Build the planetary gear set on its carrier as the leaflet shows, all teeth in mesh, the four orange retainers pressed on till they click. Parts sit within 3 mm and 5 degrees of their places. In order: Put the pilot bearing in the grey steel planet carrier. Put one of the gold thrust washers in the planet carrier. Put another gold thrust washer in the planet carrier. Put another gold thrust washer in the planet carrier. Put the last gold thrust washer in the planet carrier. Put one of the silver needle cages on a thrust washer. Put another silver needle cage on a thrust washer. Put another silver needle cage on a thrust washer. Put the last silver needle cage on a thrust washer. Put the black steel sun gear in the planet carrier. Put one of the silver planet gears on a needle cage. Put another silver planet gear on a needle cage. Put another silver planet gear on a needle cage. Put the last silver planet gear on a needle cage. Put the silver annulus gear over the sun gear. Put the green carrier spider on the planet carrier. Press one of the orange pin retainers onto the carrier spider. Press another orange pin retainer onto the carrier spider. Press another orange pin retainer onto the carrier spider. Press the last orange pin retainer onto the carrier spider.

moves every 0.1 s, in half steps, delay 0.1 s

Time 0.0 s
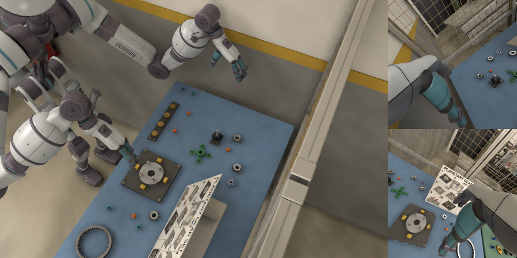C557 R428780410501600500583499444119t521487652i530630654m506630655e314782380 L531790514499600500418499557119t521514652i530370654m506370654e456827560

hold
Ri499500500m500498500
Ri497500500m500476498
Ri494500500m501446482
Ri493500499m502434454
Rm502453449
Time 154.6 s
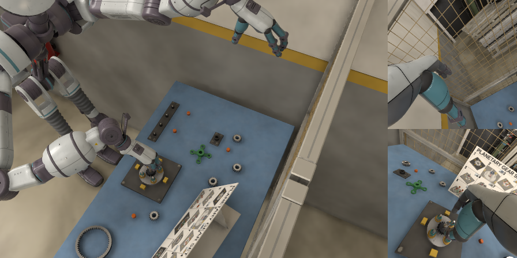C557 R449829423504600507587500451030t521523653i522593655m509554594e319795385 L546694453515598510410509543119t521514652i530370654m506370654e465717530

Rt500469499i506530499m499545556
Rt500473497i510526497m500569544
Ri508516497m502552518
Rt500493498i505506499m502532502
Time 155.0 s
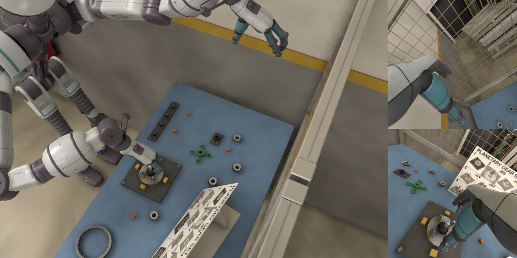C557 R449829423504600507587500451108t521490653i530626654m507610655e319795385 L546694453515598510410509543119t521514652i530370654m506370654e465717530

Rm501513499
hold
Rt500503501i500499500m501500500
R506496500498498500500t500509501i500497500m500495500
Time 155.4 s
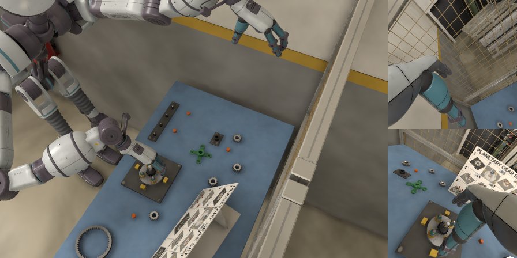C557 R449829423504600507587500451119t521486652i533628654m509629654e319795385 L546694453515598510410509543119t521514652i530370654m506370654e465717530

R516490498498496500500t500512501i501494500m500491500
R538488496496492502500t500512500i501494499m500490500
R560492493494490502500t500510500i501494499m500489500
R582500491492490502500t500510500i500493499m500489500
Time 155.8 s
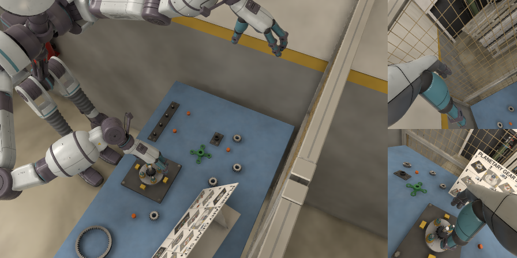C557 R454827422503600505589500455098t521500653i534618655m509619654e322795385 L545693453515598510410509543119t521514652i530370654m506370654e465717530

R598506487492490502500t500511500i500492500m500489500e584496519
R606514487492488502500t500511500i500490500m500490500e590496525
R606524485492488502500t500511500i500490500m500490500e588498529
R604532487492490500500t500509500i500489500m500489500e584504535
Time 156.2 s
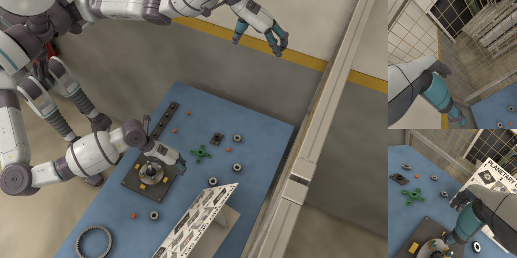C557 R473829419500600500593500462073t521513653i534607655m509605654e339794389 L546694453515598510410509543119t521514652i530370654m506370654e465717530

R604532487492490500500t500502500i500490500m500495500e584502537
R606534487492488500500t500502500i500496500m500495500e584500541
R606534487490488500500t500498500m500499500e585498545
R600532487490490500500t500504500i500498500m500497500e581496547
